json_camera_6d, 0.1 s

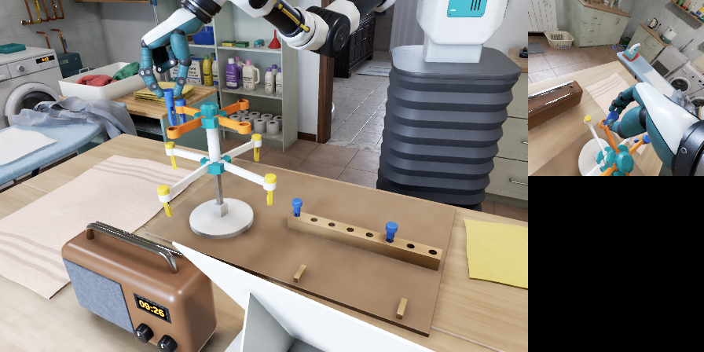R -171 -155 704, 1 95 31, -100 1 1, 14, tips 15 32 124, 24 60 126, 6 62 125, -10 42 56, -22 42 51. Base. Camera 553, -4 -87 -49
{"arm": {"position": [-0.171, -0.155, 0.704], "rotation": [-0.003, 0.312, -0.950, -1.000, 0.009, 0.007], "gripper": 0.014, "thumb": [0.015, 0.032, 0.124], "index": [0.024, 0.060, 0.126], "middle": [0.006, 0.062, 0.125], "ring": [-0.010, 0.042, 0.056], "little": [-0.022, 0.042, 0.051]}, "base": [0.000, 0.000, 0.000]}

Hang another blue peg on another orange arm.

{"arm": {"position": [-0.171, -0.150, 0.708], "rotation": [-0.003, 0.314, -0.950, -1.000, 0.004, 0.004], "gripper": 0.000, "thumb": [0.016, 0.045, 0.120], "index": [0.022, 0.052, 0.123], "middle": [0.006, 0.055, 0.122], "ring": [-0.011, 0.042, 0.056], "little": [-0.022, 0.042, 0.051]}, "base": [0.000, 0.000, 0.000]}
